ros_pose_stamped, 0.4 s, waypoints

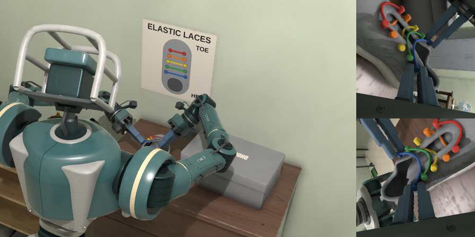R 501 -42 103, -49 51 -70, 72 -22 -66, 8. L 488 41 96, -20 -88 -43, -47 -30 83, 7. Base. Camera -767 -612 1113, 78 32 -54, 42 -91 7
right_pose: {position: {x: 0.5008, y: -0.0420, z: 0.1031}, orientation: {x: -0.776, y: -0.499, z: 0.074, w: 0.379}}
right_gripper: {position: 0.0082}
left_pose: {position: {x: 0.4883, y: 0.0412, z: 0.0964}, orientation: {x: 0.805, y: -0.261, z: 0.050, w: 0.530}}
left_gripper: {position: 0.0073}
base: {forward: 0.0000, left: 0.0000, turn_left: 0.000}

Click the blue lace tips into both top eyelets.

right_pose: {position: {x: 0.5013, y: -0.0431, z: 0.1037}, orientation: {x: -0.774, y: -0.503, z: 0.072, w: 0.378}}
right_gripper: {position: 0.0132}
left_pose: {position: {x: 0.4885, y: 0.0423, z: 0.0963}, orientation: {x: 0.808, y: -0.262, z: 0.056, w: 0.526}}
left_gripper: {position: 0.0223}
